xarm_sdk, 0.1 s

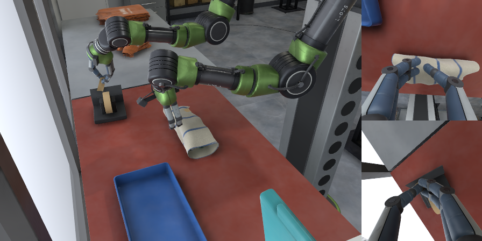R 680 -288 137, 2 -35 -94, -85 49 -20, 0, tips 0 -6 146, 12 2 147, -12 5 148. L 521 39 99, -18 -1 -98, -1 -100 1, 5, tips 0 12 145, 12 -10 147, -12 -11 147. Base. Camera 752 764 635, -27 -77 -57, -93 36 -4
right.set_servo_cartesian([680.0, -288.3, 137.2, -167.8, -16.4, -123.5])
right.set_gripper_position(0)
right.move_thumb(0.0, -5.8, 146.0)
right.move_index(11.5, 1.8, 147.3)
right.move_middle(-11.5, 4.5, 148.0)
left.set_servo_cartesian([520.7, 38.7, 99.0, 179.6, 10.2, -0.6])
left.set_gripper_position(37)
left.move_thumb(0.0, 11.8, 145.3)
left.move_index(11.5, -10.4, 146.8)
left.move_middle(-11.5, -11.1, 146.6)
base.move(0.0, 0.0, 0.0)

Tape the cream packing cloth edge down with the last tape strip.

right.set_servo_cartesian([678.7, -286.0, 143.8, -167.8, -16.5, -123.5])
right.move_thumb(0.0, 1.7, 142.8)
right.move_index(11.5, -4.4, 144.7)
right.move_middle(-11.5, -3.4, 144.5)
left.set_servo_cartesian([520.6, 38.5, 99.0, 179.6, 10.2, -0.6])
left.set_gripper_position(40)
left.move_thumb(0.0, 12.3, 145.6)
left.move_index(11.5, -10.7, 146.9)
left.move_middle(-11.5, -10.9, 146.8)
base.move(-0.1, 0.0, 0.0)
